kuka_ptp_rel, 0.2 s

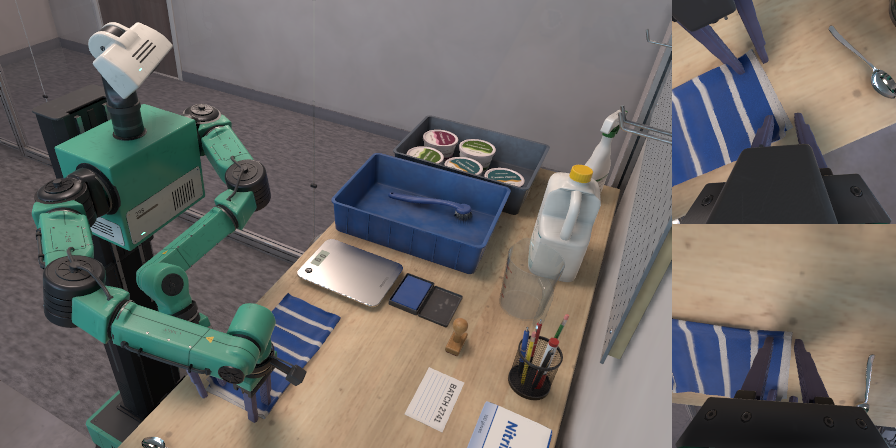R joints 93 43 -105 61 -78 80 16, 532 -224 913, -3 5 -100, 0 -100 -5, 30. L joints 84 -21 -104 78 60 -77 85, 424 -232 916, 43 -11 -90, -35 -94 -5, 30. Torso joints 764. Camera 936 -700 1807, -38 71 -60, 87 49 3

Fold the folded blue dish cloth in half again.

R: PTP_REL {A1 -0.19, A2 0.00, A3 0.12, A4 -0.26, A5 0.25, A6 -0.02, A7 -0.31}
R: GRIP(0.3)
L: PTP_REL {A1 -0.01, A2 0.09, A3 -0.06, A4 0.20, A5 -0.12, A6 -0.01, A7 0.18}
L: GRIP(0.2)
